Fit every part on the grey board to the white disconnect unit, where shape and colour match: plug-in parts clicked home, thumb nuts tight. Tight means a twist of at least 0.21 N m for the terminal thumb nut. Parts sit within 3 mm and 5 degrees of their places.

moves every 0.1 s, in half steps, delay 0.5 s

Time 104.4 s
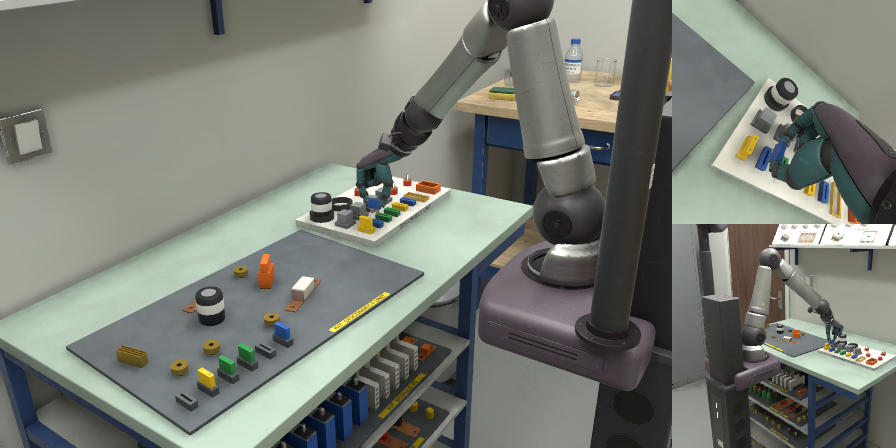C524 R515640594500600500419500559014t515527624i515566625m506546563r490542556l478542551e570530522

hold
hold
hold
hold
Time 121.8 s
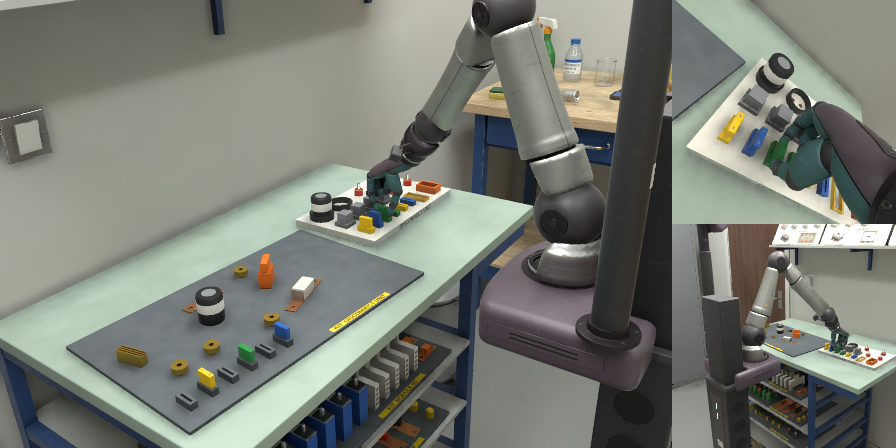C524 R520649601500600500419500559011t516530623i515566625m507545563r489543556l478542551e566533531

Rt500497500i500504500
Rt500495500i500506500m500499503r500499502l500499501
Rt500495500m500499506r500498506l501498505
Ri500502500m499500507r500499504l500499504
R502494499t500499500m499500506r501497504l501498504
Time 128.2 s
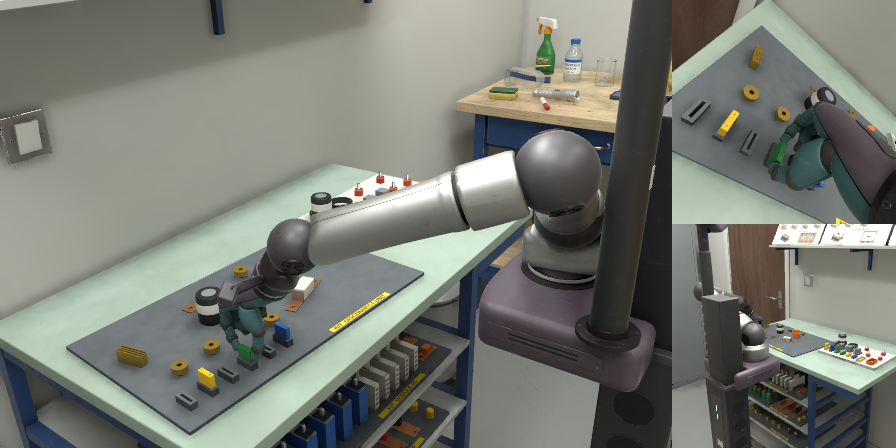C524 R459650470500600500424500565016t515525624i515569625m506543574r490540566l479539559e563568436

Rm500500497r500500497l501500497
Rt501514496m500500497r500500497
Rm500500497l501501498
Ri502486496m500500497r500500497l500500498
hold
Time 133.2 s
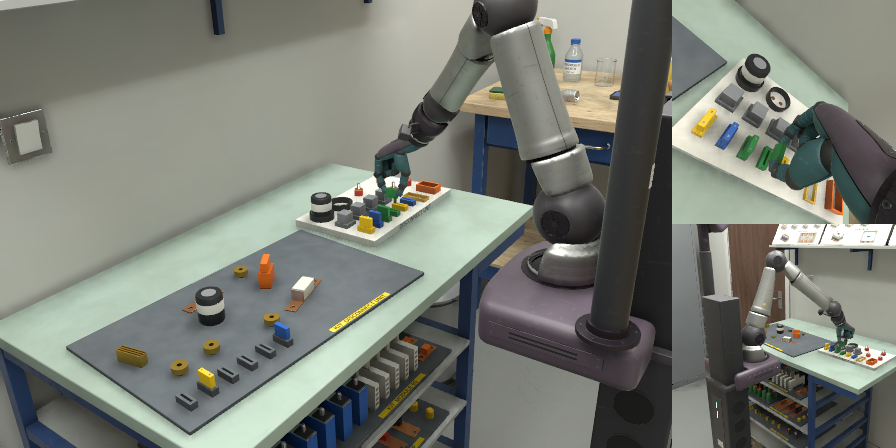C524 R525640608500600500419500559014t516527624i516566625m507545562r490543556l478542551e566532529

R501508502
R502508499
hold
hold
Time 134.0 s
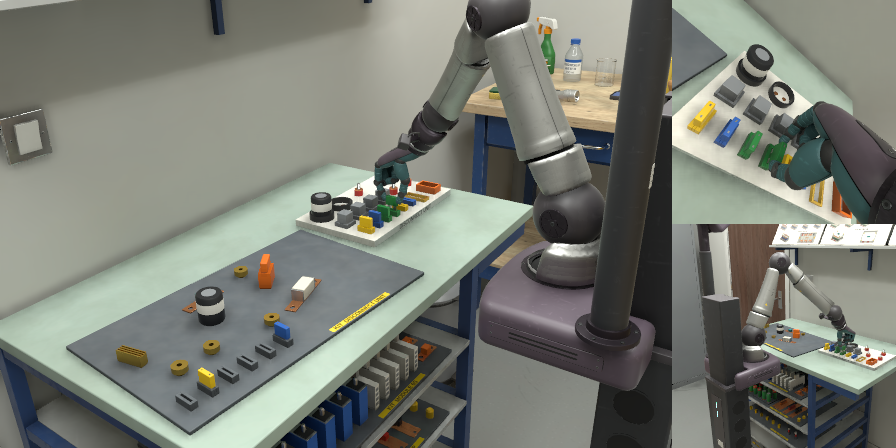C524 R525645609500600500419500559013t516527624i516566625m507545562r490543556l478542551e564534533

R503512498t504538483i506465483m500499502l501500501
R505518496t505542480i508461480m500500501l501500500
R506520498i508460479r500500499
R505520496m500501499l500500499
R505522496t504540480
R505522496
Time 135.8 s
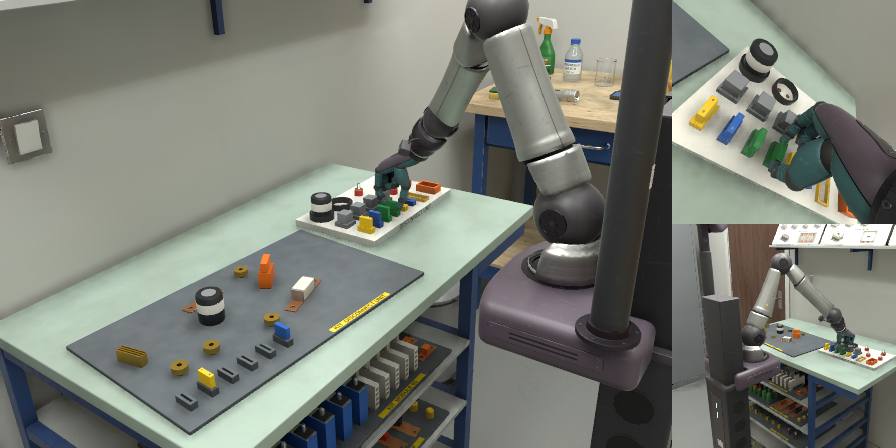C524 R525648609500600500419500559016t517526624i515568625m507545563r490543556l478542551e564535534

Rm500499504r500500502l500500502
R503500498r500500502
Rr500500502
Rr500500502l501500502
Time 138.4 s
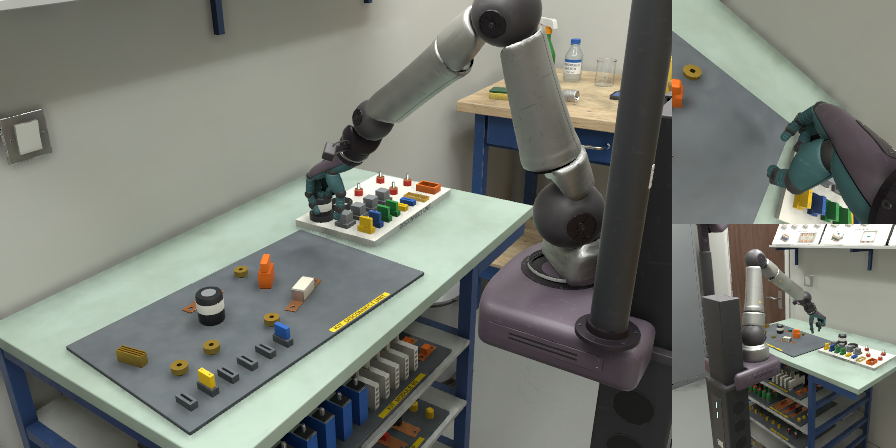C524 R487636567500600500420500560023t516520624i515574625m507544574r490540566l479539560e561531503

R442498378500502500500e488550396
R446498377
R451498377
R454498374
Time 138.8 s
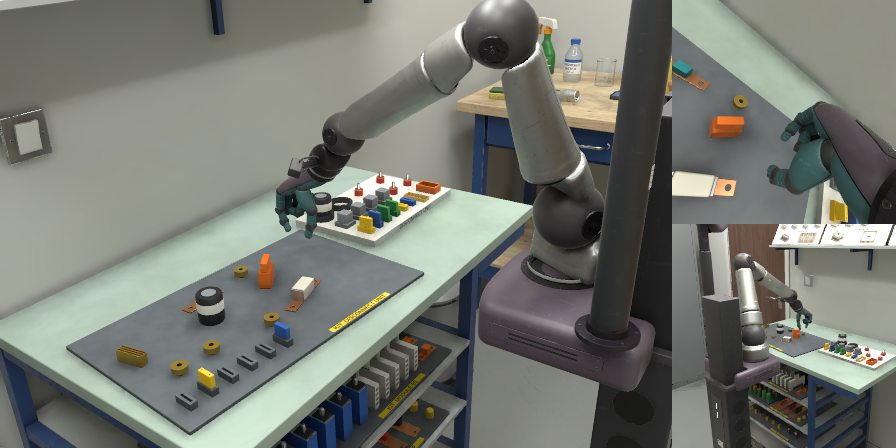C524 R474635546500600500421500562023t516520624i515574625m507544574r490540566l479539560e556535487

R455500373500502500500
R459500370
R461500371500502500500e507560427
R466498370e510558434
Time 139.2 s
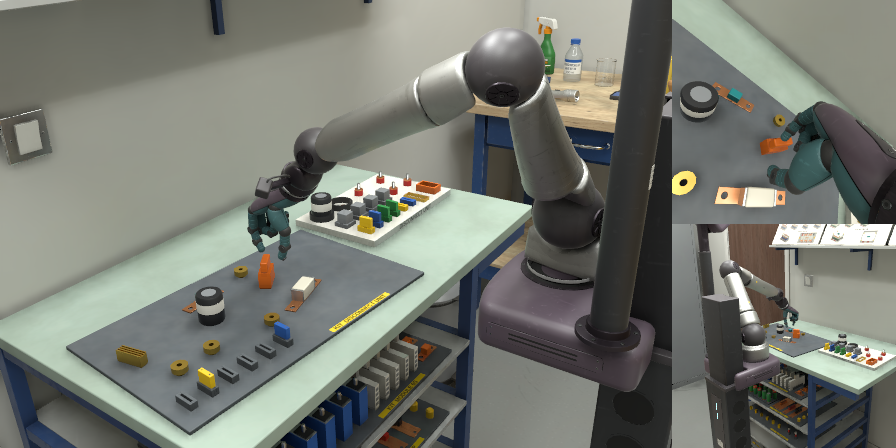C524 R463635524500600500422500562023t516520624i515574625m507544574r490540566l479539560e554544468

R470498369498502501500e509558440
R475500368
R477502369
R481508376500502500500
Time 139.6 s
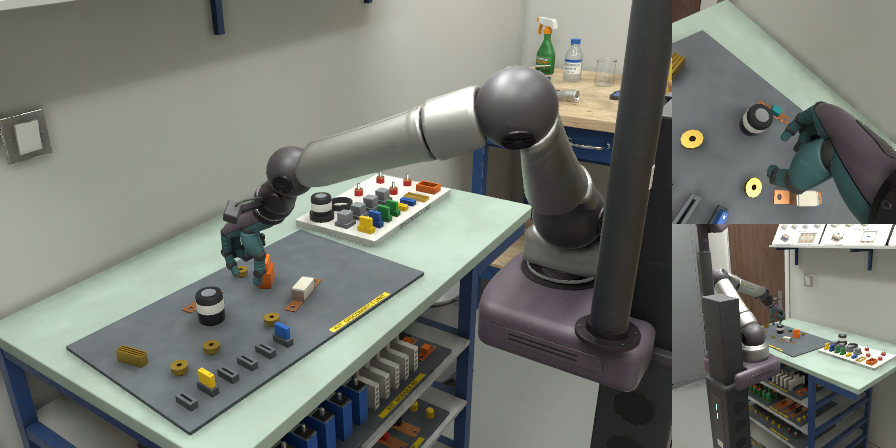C524 R455636501500600500423500563023t516520624i515574625m507544574r490540566l479539560e555553454

R485518388
R489530410
R494538436
R496532462
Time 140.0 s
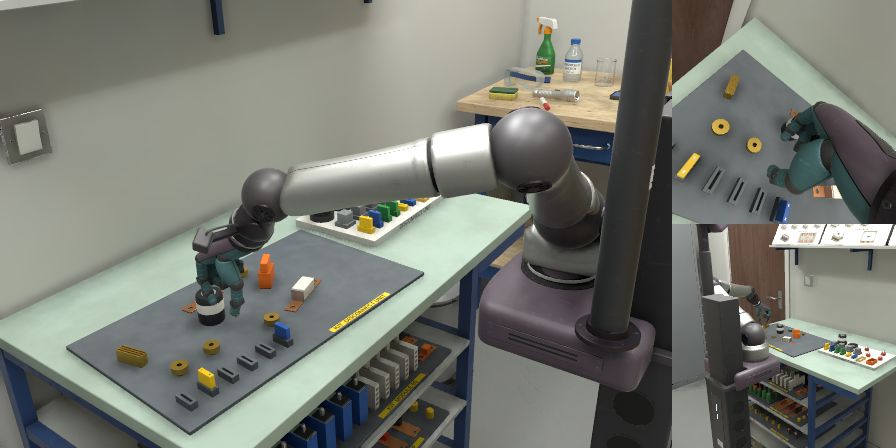C524 R449636477500600500423500564023t516520624i515574625m507544574r490540566l479539560e557563443

R499520483
hold
hold
hold
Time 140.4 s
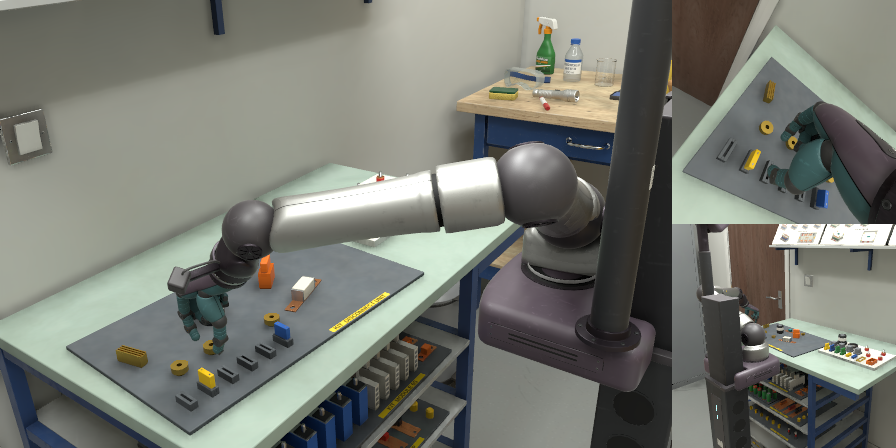C524 R446639458500600500424500565023t516520624i515574625m507544574r490540566l479539560e557572437

hold
hold
R502498503
hold
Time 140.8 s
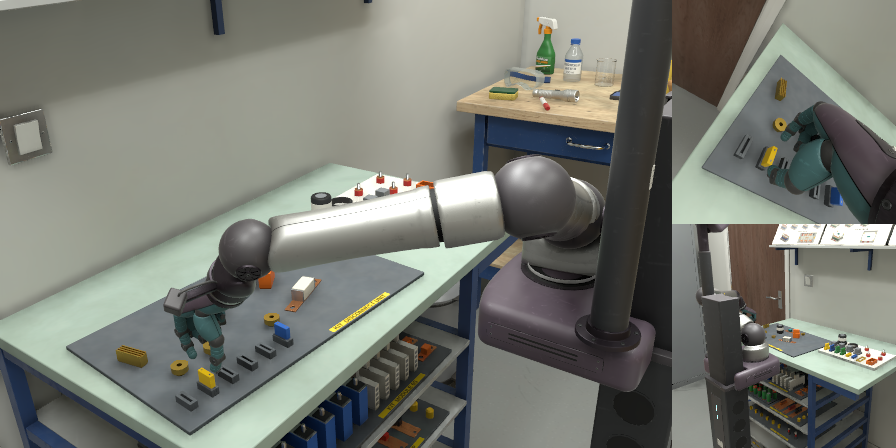C524 R446643455500600500424500565023t516520624i515574625m507544574r490540566l479539560e557575435

R502496503
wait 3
R501510502
R503522500
R503528500
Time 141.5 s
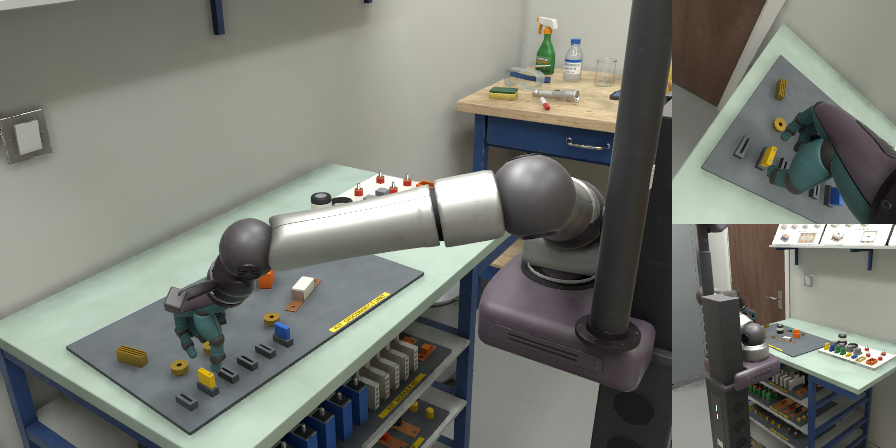C524 R446643455500600500424500565023t516520624i515574625m507544574r490540566l479539560e557575435

R503526500e497520492
R501524502e497520492
R501522502
R501514502
hold
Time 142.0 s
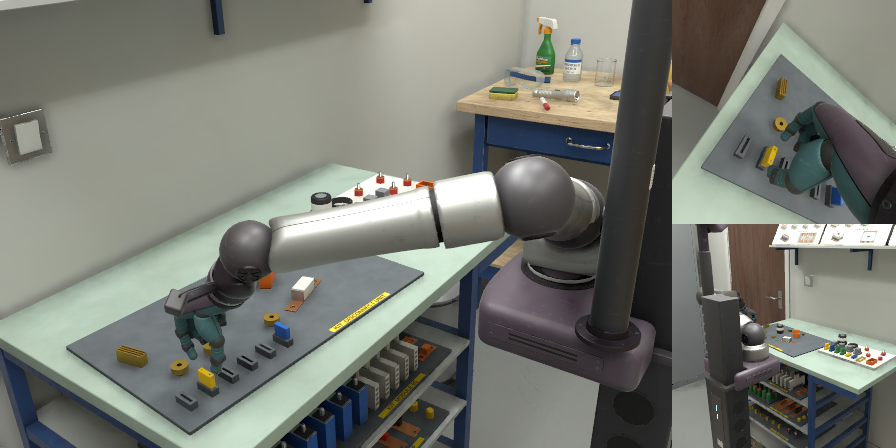C524 R446645455500600500424500565023t516520624i515574625m507544574r490540566l479539560e556575435

hold
Rt500504500i500496500
hold
Ri500496500
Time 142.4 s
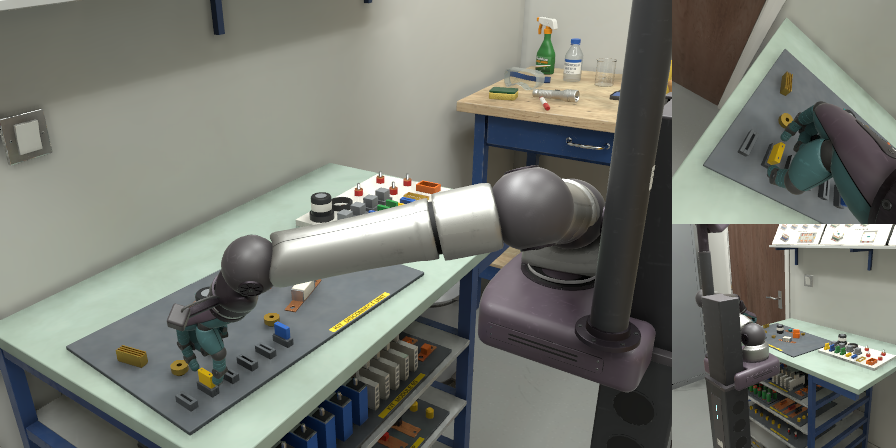C524 R446649455500600500424500565023t516520624i515574625m507544574r490540566l479539560e556578434

Rt500503500i500496500
hold
Rt499503500i499496500
Ri499498500
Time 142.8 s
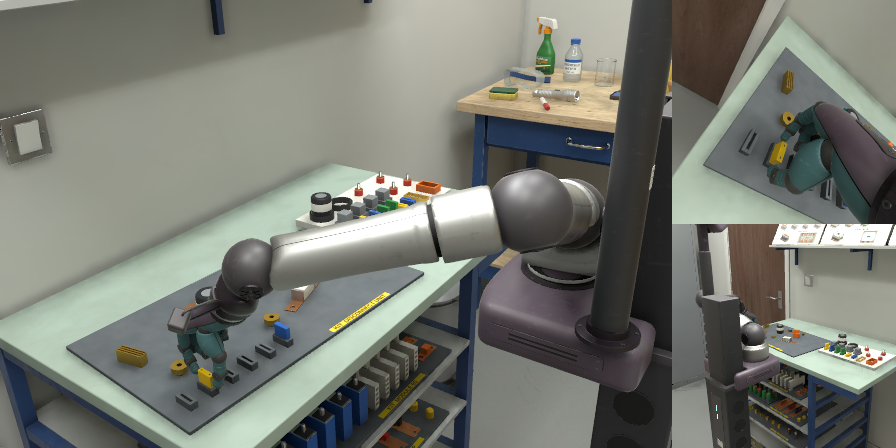C524 R446650455500600500424500565022t516521624i515573625m507544574r490540566l479539560e556579434

Ri501496499
Rt501508498i502491497m500500497r500500497l500500498
Rt502513497i502487496l501500497
Rm500500497r500500497
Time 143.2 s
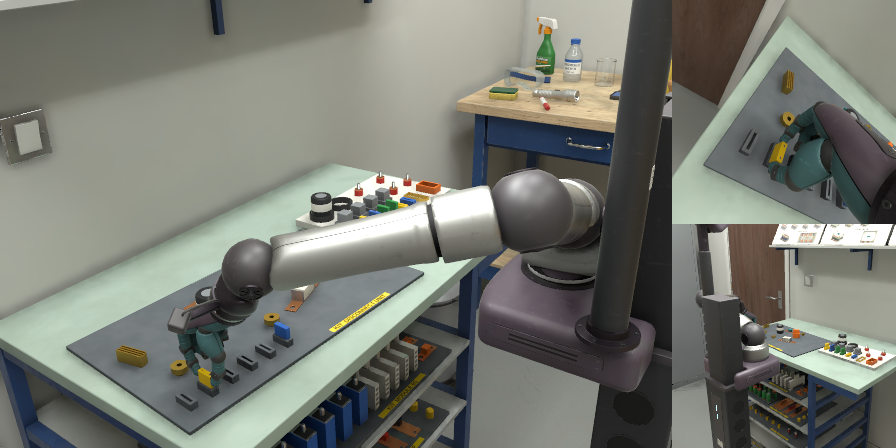C524 R446650455500600500424500565015t515525624i515568625m507544574r490540566l479539560e556579434

Rt501514497m500500497r500500497l501501497
Rm500500497r500500497
Ri502488497m500500497r500500497l500500498
Rm500500497r500500497l500500498
hold
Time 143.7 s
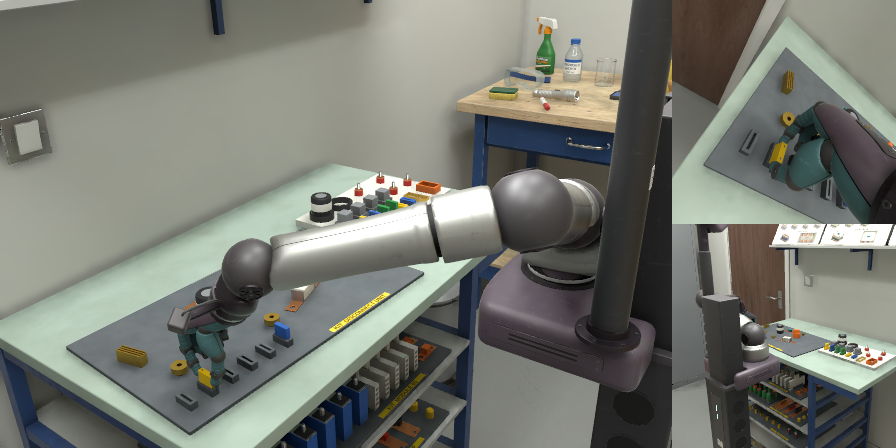C524 R446650455500600500424500565014t515526624i516566625m507544571r490540564l479539558e556579434

R503494500m500500497r500501497l500501498
R501478502
R502456506
R505434524m500501498r500501499l500501499
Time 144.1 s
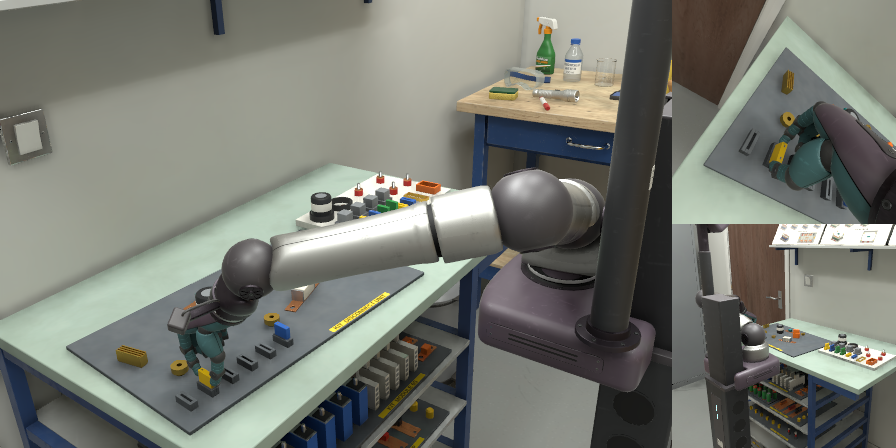C524 R446650455500600500424500565013t515527624i515566625m507544568r490540560l479540555e556579434

R508424547
R513426576
R515436602500498500500t502512497r499502499e504444535
R521456620e501446537
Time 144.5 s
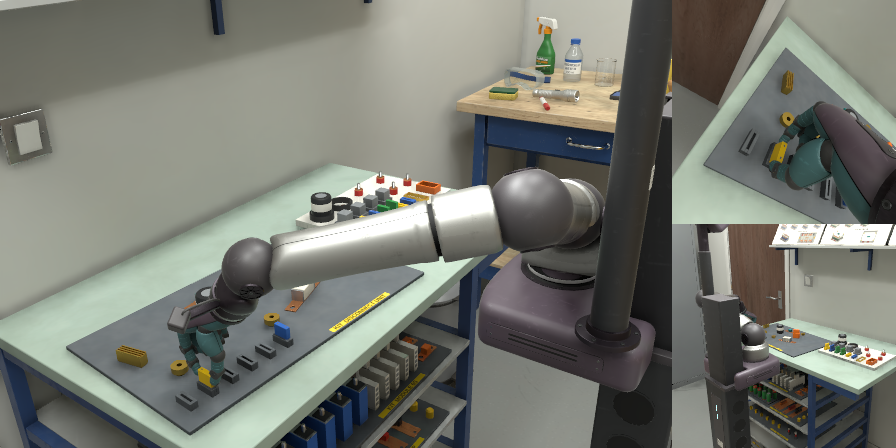C524 R446649455500600500424500565013t515527624i516566625m507544564r490541557l479540552e556578434

R526474629500498500500e499448541
R529488634e494448545
R532496634500498500500e491448550
R537498633e491450554
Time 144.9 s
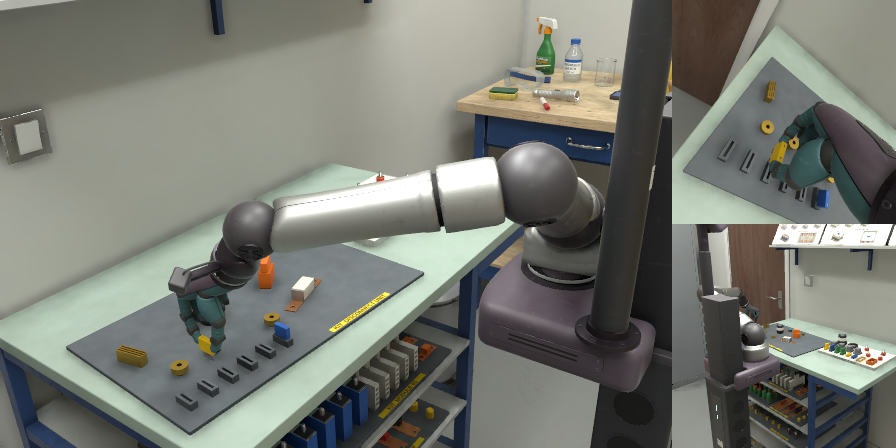C524 R447637462500600500424500565013t515527624i516566625m507545562r490542556l478541551e557570438

R540500631
R544498630
R547498630500498500500
R550498628
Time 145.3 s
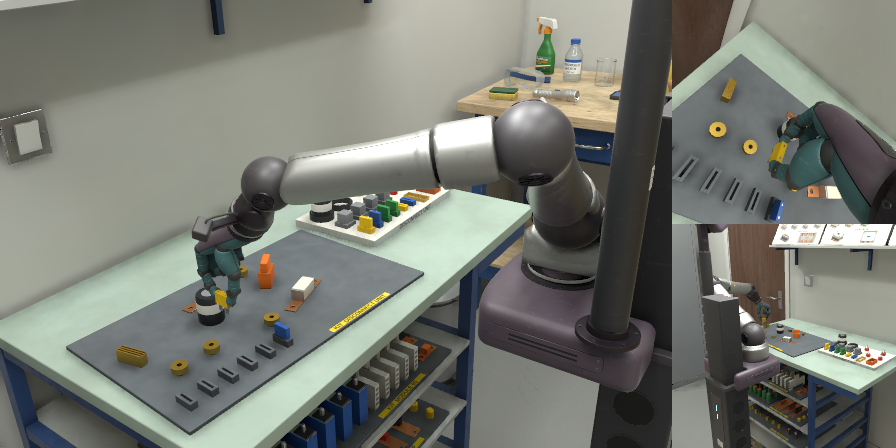C524 R451631484500600500423500564014t516527624i516566625m507545562r490543556l478541551e557560445

R553498628
R556498626
R559498623501498502500e504458585
R562498621
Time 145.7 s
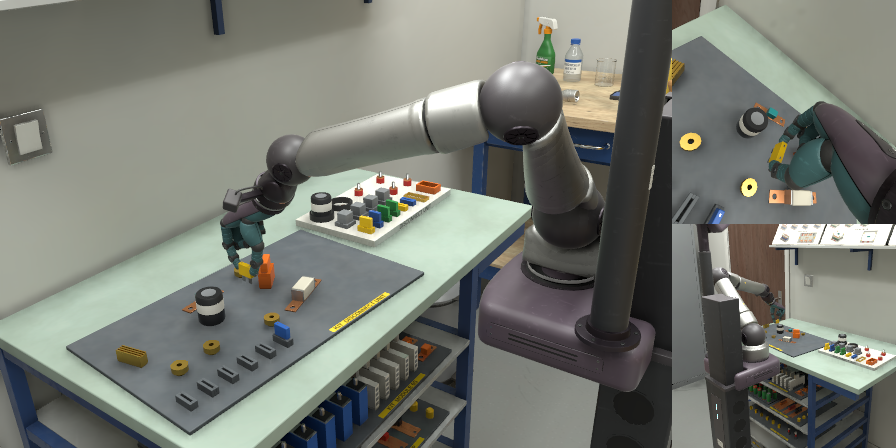C524 R457631507500600500422500563014t516527624i516566625m507545562r490543556l478541551e556550456

R567498620
R568498619500498500500
R573498618
R576498616
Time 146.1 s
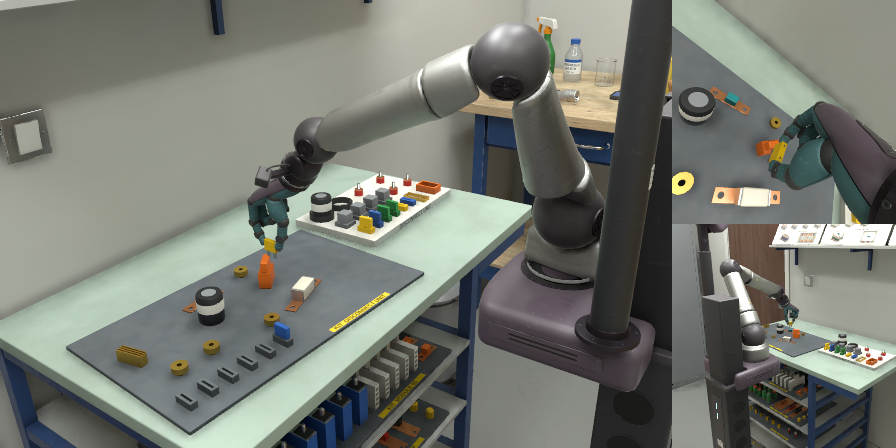C524 R466631530500600499422501562014t516527624i516566625m507545562r490543556l478541551e556541472

R579498613
R582498611502498499500e524488570
R584496610e520492565
R587498607501498502500e516496561
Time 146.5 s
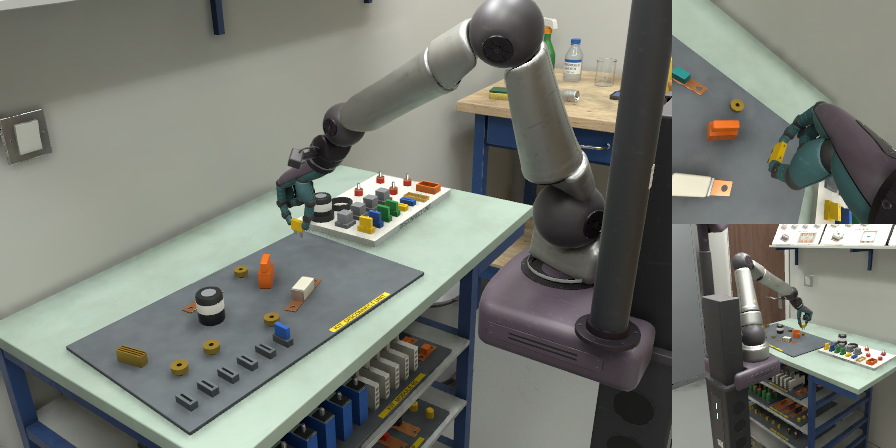C524 R477632552500600500421500561014t516527624i516566625m507545562r490543556l478541551e558534488

R590498605
R592498603500498500500
R594498599
R597502597500498500500
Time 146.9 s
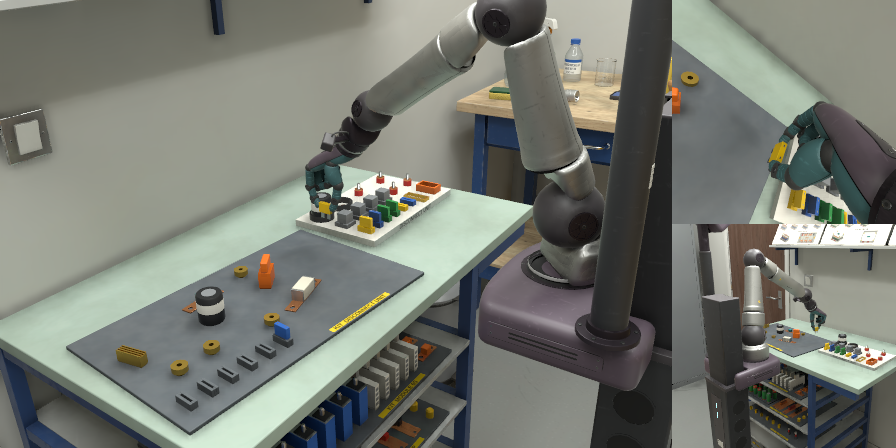C524 R490631572500600500420500561014t516527624i516566625m507545562r490543556l478541551e563530503

R596506593
R590516585501498502500
R578528569
R559540551e485520552
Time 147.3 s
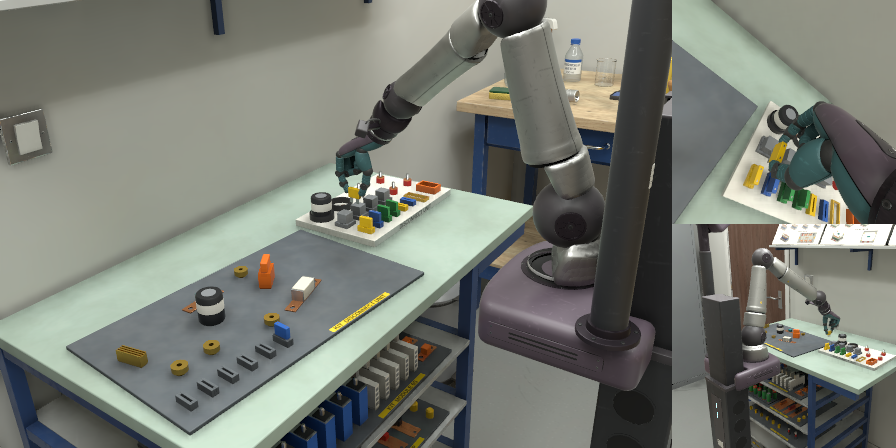C524 R506631591500600500420500560014t516527624i516566625m507545562r490543556l478541551e565530514

R539542531
R521530514
hold
hold
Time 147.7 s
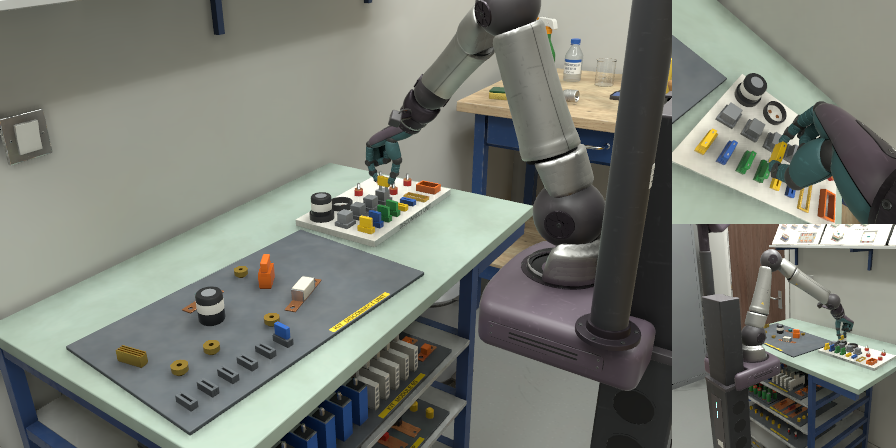C524 R522633608500600500419500559014t516527624i516566625m507545562r490543556l478541551e566531524

hold
hold
hold
hold
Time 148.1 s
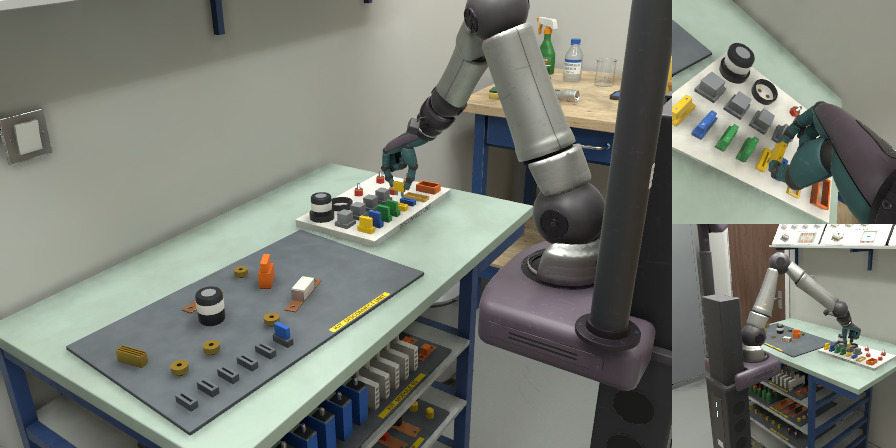C524 R530639615500600500419500558014t516527624i516566625m507545562r490543556l478541551e563535533

R502500499
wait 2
R502512499
R502522499500498500500
R500524500t501513496i501488497
R500518503
R501512504
R501510504
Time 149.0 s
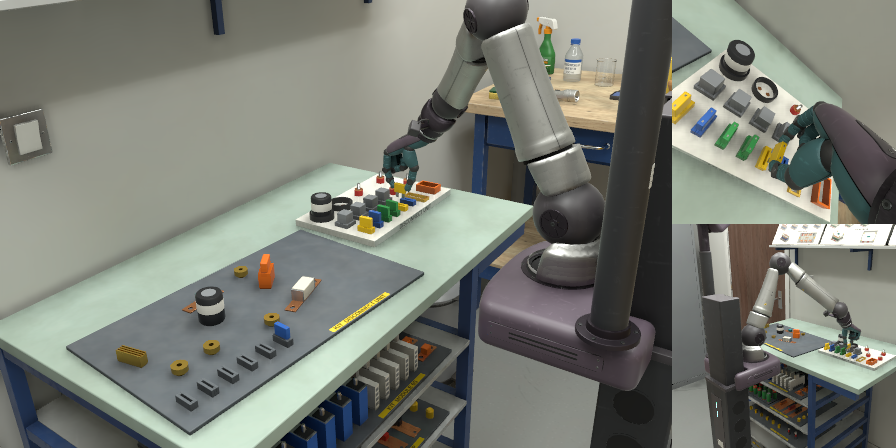C524 R531640615500600500419500558014t516527624i516566625m507545562r490543556l478541551e563535533

R501508502
R502508499
hold
hold
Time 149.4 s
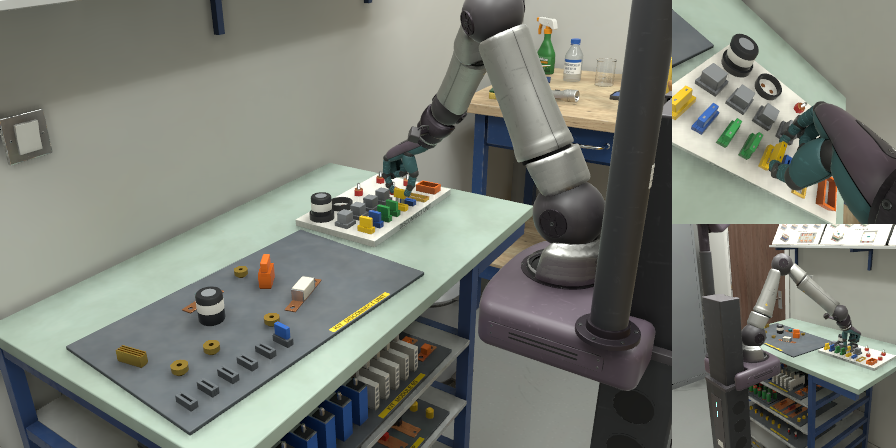C524 R530644616500600500418500558013t516528624i515567625m507545562r490543556l478541551e562536535

hold
R503508498t501517495i503483495m500500501
R503514498t502529489i505471488m500500502r500499501l500500501
R505518496t504539481i508461480m500500501
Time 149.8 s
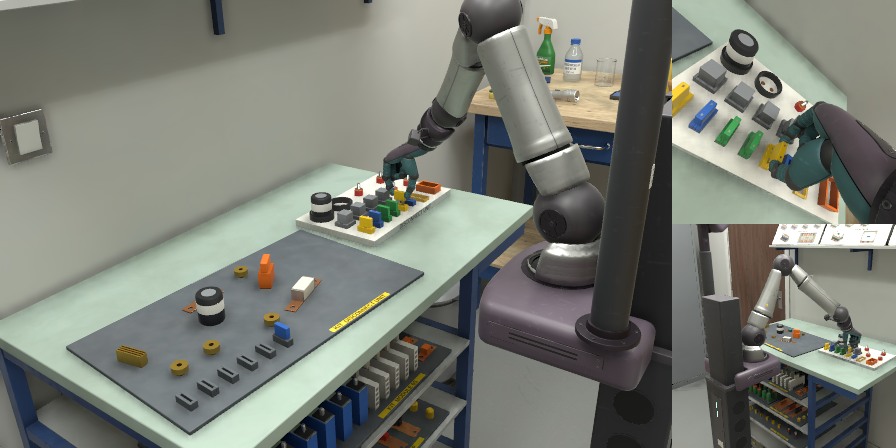C524 R530645616500600500418500558013t516527624i515566625m507545562r490543556l478541551e562537537

R505520496t504539481
R505520496i505460479m500500499r500501499l501500499
R505522496
R505522496
hold
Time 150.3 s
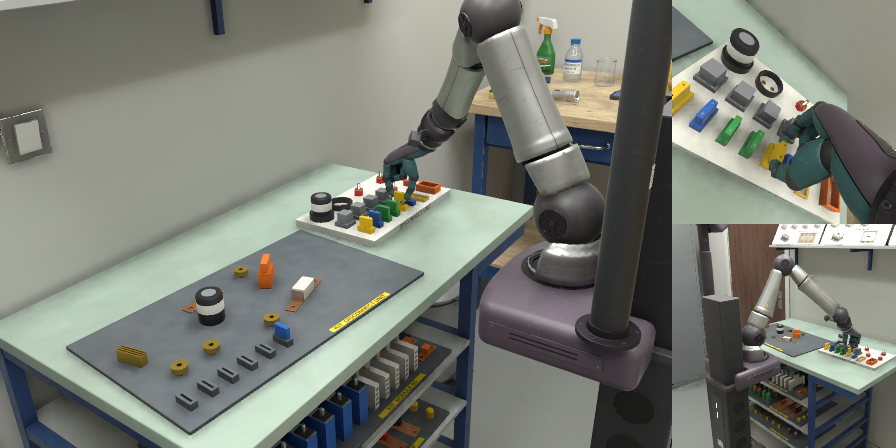C524 R530646616500600500418500558012t516528623i517566625m507545563r490543556l478541551e562537537

hold
hold
R500506500t502520493i503477492
R498502501t500501500i500499500
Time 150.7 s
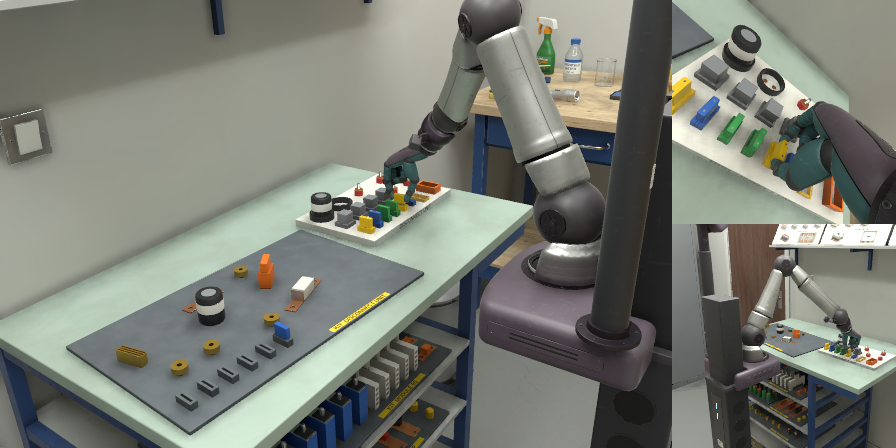C524 R531648616499600500418499558011t515530623i515567625m507545563r490543556l478541551e562537538

Rt500498500i500502500
R500502500t500497500i500505500
Rt500497499i500505500
R502498499i500503500
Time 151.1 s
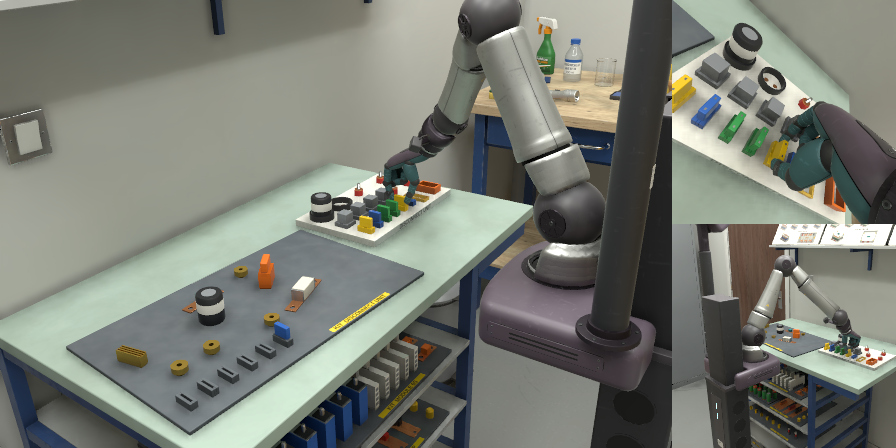C524 R531648616499600501418499558011t515530623i516567625m507545563r490543556l478541551e562537539

Ri500499500
Rt500498500i500499500m500500501r500499501l500500501
Rt500498501m500499505r500498504l500499503
R502488499i500501500m500498507r500499503
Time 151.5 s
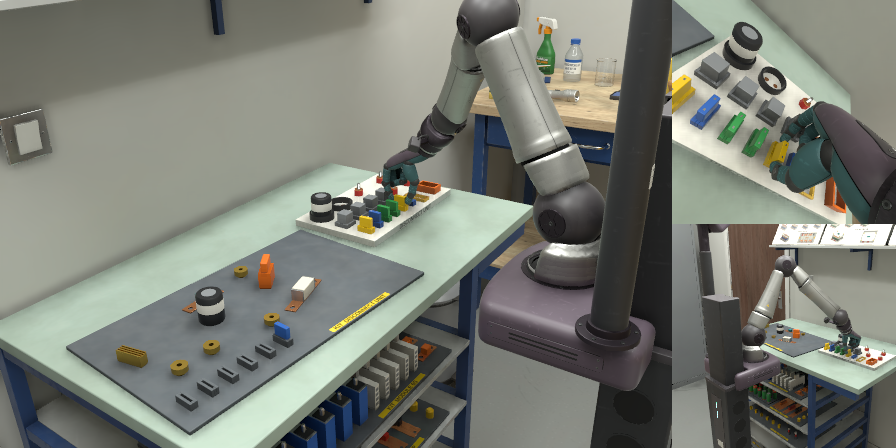C524 R530649616500600500418500558017t515525623i515570625m507545563r490543556l478541551e562538538

R502468499t501499501m500499507r500499506l501498505
R488448491m499500506l500500503
R469438476500502500500r500500504l500500503
R461448469r500500502l500500502
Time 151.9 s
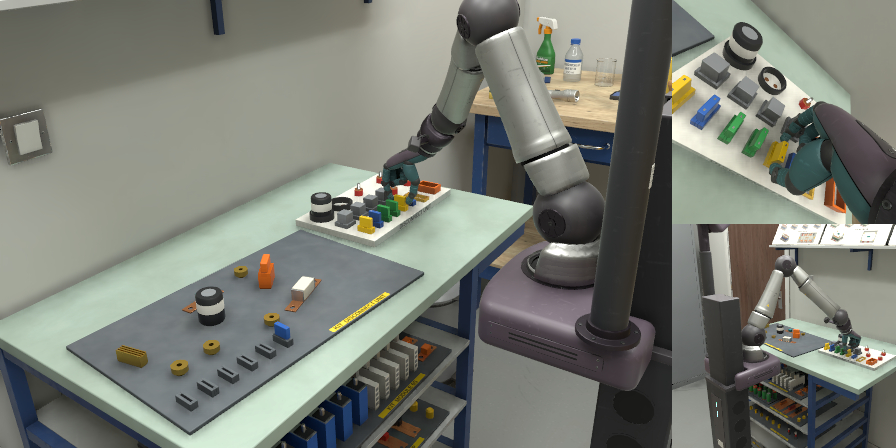C524 R530649616500600500418500558020t515523623i515571625m507545564r490542557l478541551e562538538

R473470478r500500502e524484479
Rm500500501l501500501e539488505
Rl501500501e547490519
R503498500r500499501e546494520
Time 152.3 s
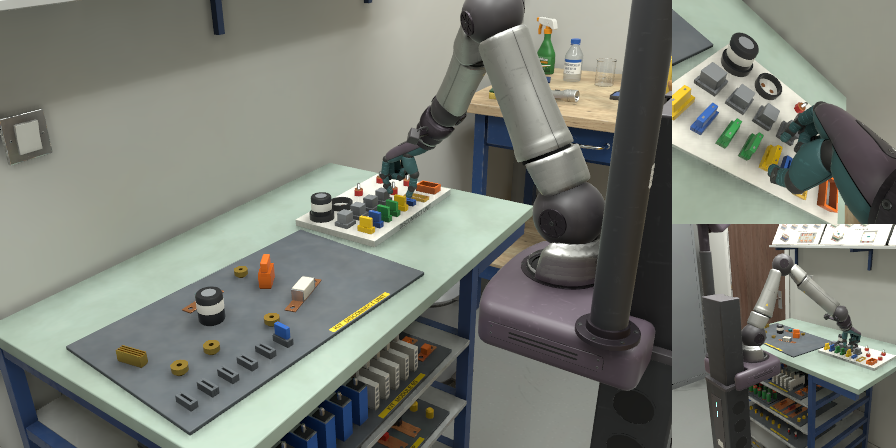C524 R529643615500600500418500558021t515522624i515572625m506543572r490541563l478540556e563536536

Rl500499501e545496519
Re543496517
Re542498518
Re540500520
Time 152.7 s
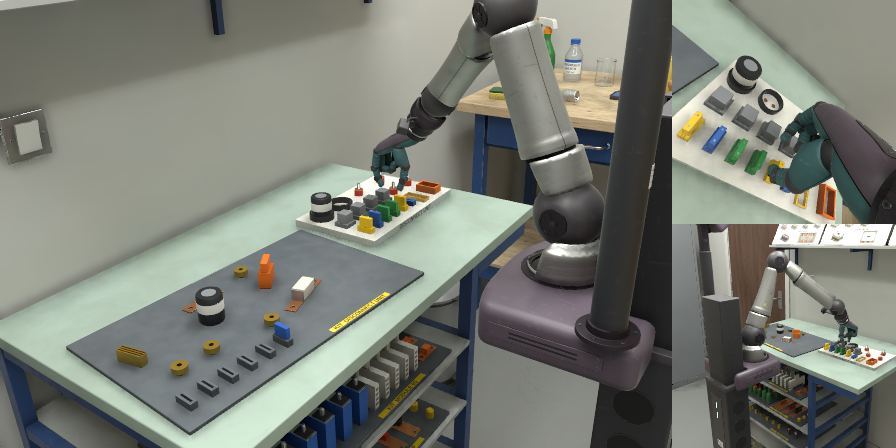C524 R525638612500600500419500558021t515522624i515572625m506543574r490541565l479540558e567533531

Re540500520
Re539502518
Re537502519
Re536504518
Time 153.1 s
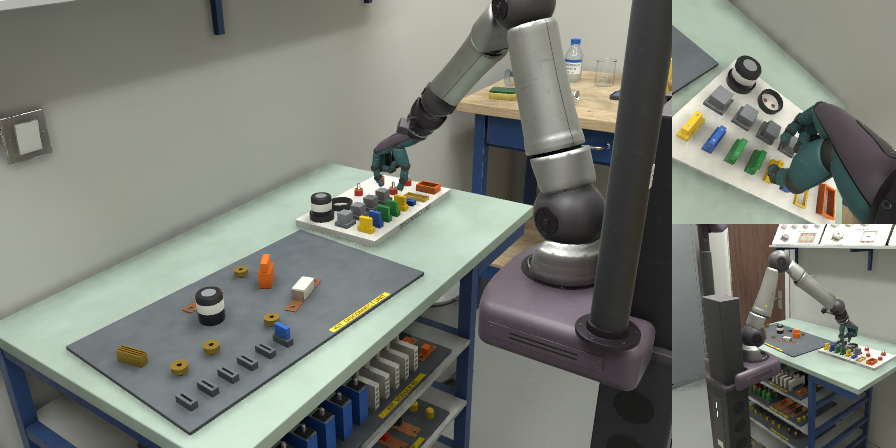C524 R525638612500600500419500558021t515522624i515572625m506543574r490540566l479539560e575532534

Re536504518
R495496494t500498500i500501500e531504514
R465488471e505496494
R431482442500502500500
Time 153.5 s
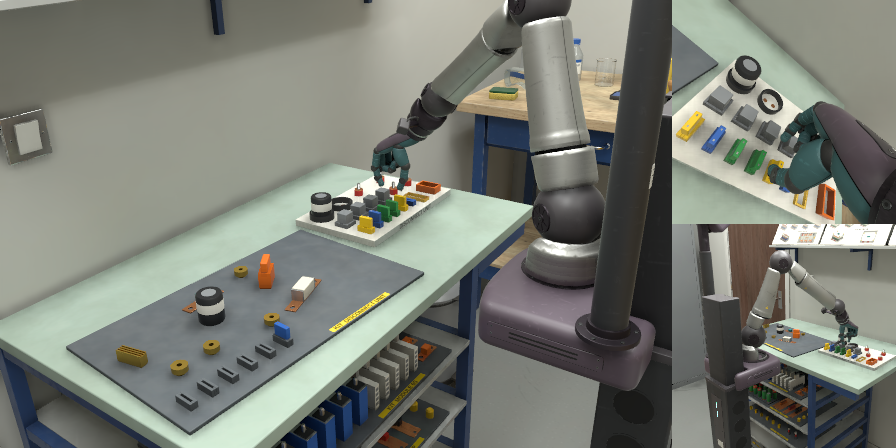C524 R525638612500600500419500558021t515522624i515572625m506543574r490540566l479539560e582532537

R408484419
R402492409500502500500
R404496405
R408498399500502500500
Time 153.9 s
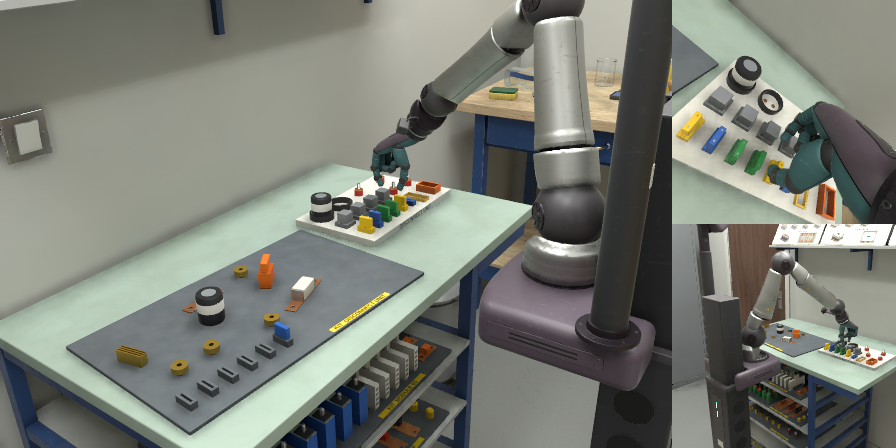C524 R524638612500600500419500558022t515521624i515573625m506543574r490540566l479539560e588532540

R413498396
R417498392500502500500
R425498389500504500500
R430498385
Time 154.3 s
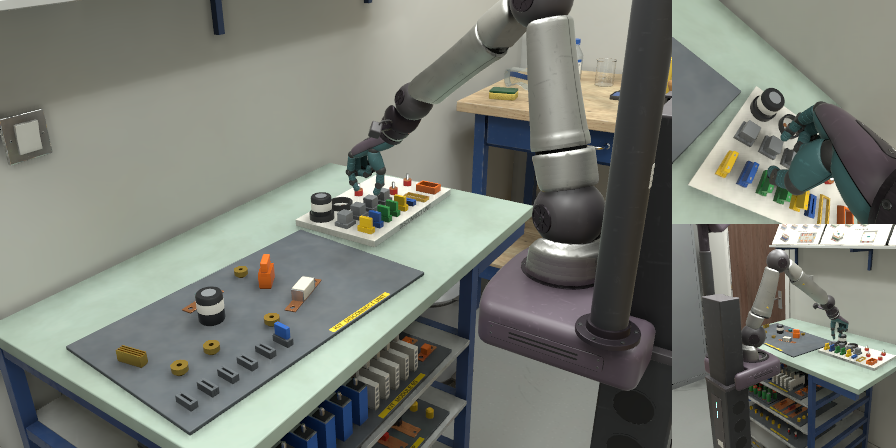C524 R508636598500600500419500559024t515520624i515573625m506543574r490540566l479539560e582530534

R434498381
R439498378
R447498375501502502500
R453498370
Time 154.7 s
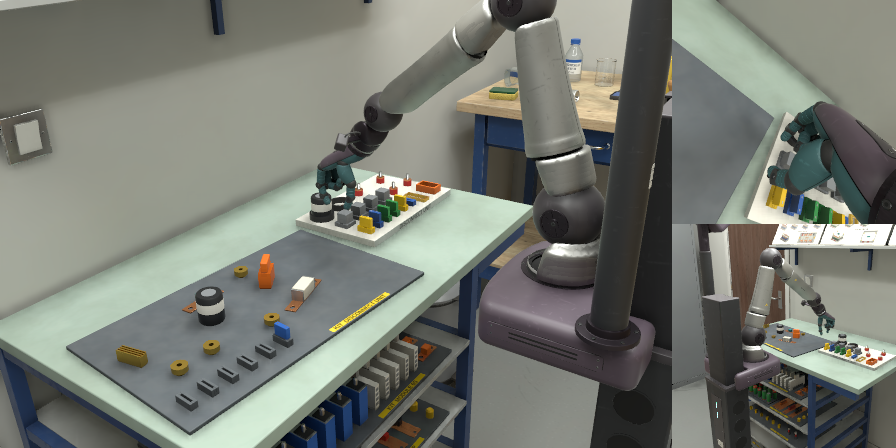C524 R492636580500600500420500560024t515520624i515573625m506543574r490540566l479539560e572529524

R459500368498502501500
R466500367498502501500
R473498367
R481498366500502500500
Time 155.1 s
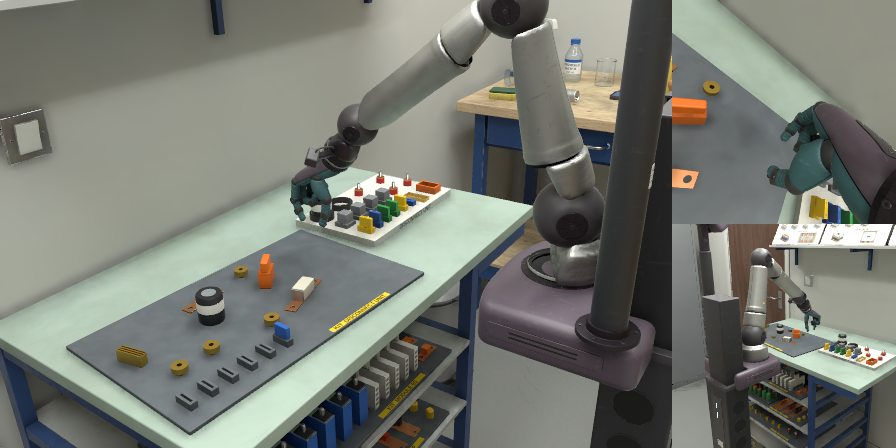C524 R481635559500600500421500561024t515520624i515573625m506543574r490540566l479539560e566529511

R488498366500502500500
R492500365
R498502366500502500500
R502506368500502500500
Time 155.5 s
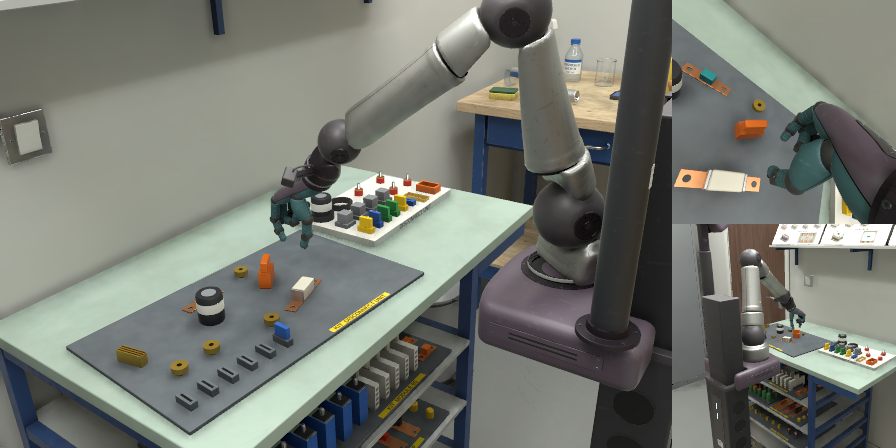C524 R473636535500600500422500562024t515520624i515573625m506543574r490540566l479539560e563530498

R506514380
R511524396500502500500
R509532423
R508536448
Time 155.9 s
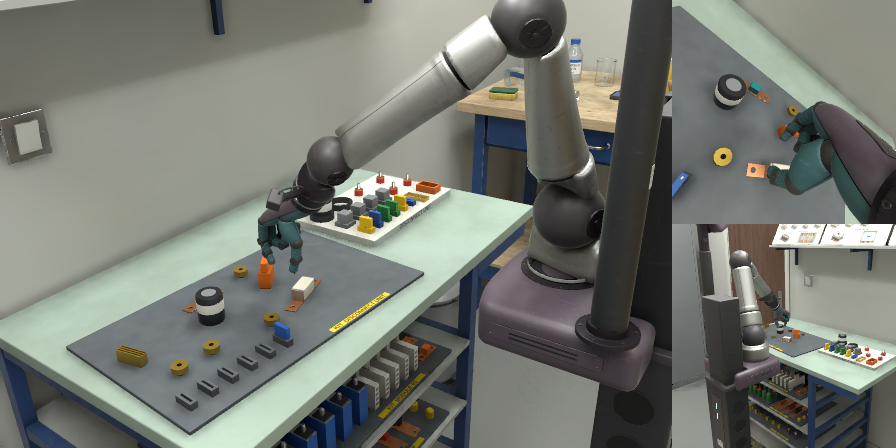C524 R470636511500600500423500563024t515520624i515573625m506543574r490540566l479539560e565532486

R505526474
R504514489
hold
hold
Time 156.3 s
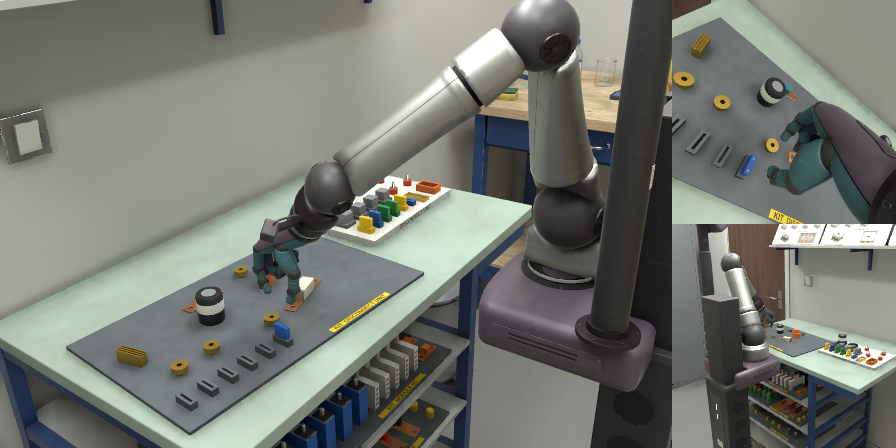C524 R471639490500600501424499564024t515520624i515573625m506543574r490540566l479539560e566534476

hold
hold
hold
R502498503
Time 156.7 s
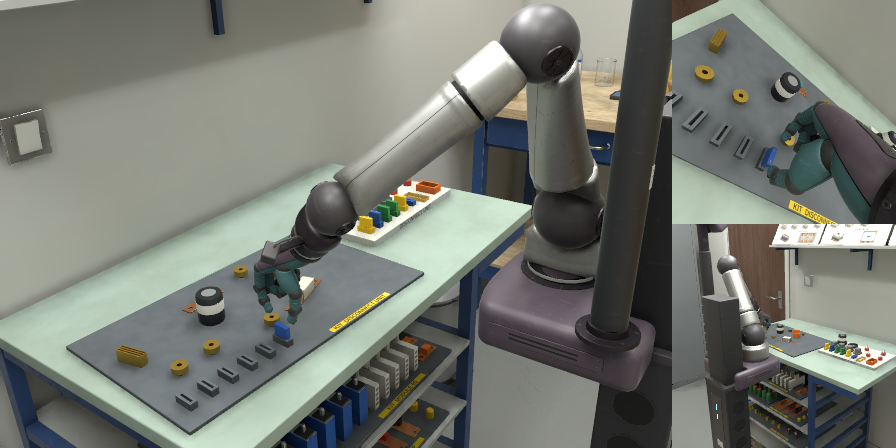C524 R472643485500600501424499565024t515520624i515573625m506543574r490540566l479539560e565537471

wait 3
R501510502
R503520500
R503526500500502500500
R503526500
R501524502
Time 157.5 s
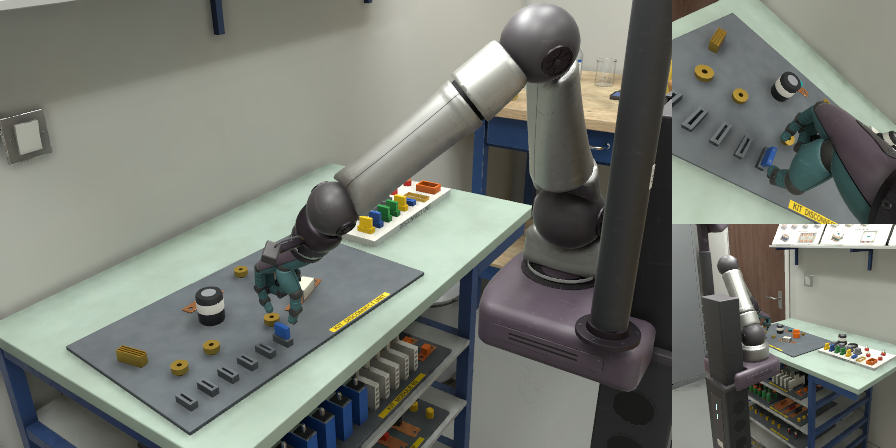C524 R472643485500600500424500565024t515520624i515573625m506543574r490540566l479539560e565537471

R501522502
R501514502
hold
hold
